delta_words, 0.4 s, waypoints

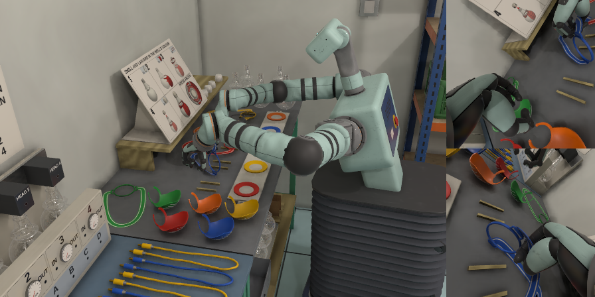R -77 740 1353, 0 100 0, -80 0 -60, 0, tips 12 49 83, 21 20 76, 5 38 52. L -117 677 1151, -1 100 0, 81 0 -58, 9, tips 14 -24 91, 15 -55 92, 5 -37 63. Base. Camera 1596, -2 47 88, 100 5 0

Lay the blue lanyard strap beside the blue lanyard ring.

R left 67 up 121 near 15 tipaway 14 ccw 18 tipleft 15t507508491i500501501m500500500 L right 0 open 1t500500500i500500500m500500500 B500500500
